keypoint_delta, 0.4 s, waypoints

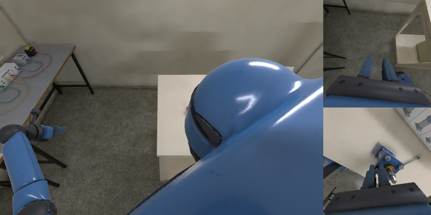R 501 706 506, 0 100 0, 70 0 71, 12. L -521 669 381, 9 82 56, 99 0 -16, 30. Base. Head -48 52. Camera 876, 0 79 62, 100 0 0

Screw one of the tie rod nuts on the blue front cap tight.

R499499500490501491511500513 L500500501 B500500500 E500500
